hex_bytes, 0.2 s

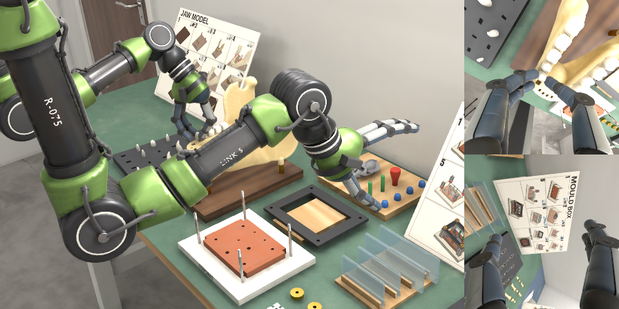R 216 548 883, 81 48 34, 41 -87 27, 126, tips 0 -75 146, 12 74 147, -12 74 147. L -148 653 1270, 0 100 0, 91 0 -42, 11, tips 0 13 145, 12 -13 144, -12 -18 147. Base. Camera 809, -5 49 87, 100 10 0

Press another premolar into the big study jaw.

8008008008008008000008008008008008008008008008007FF802822800800800FFF800800800800800800800800800800800800
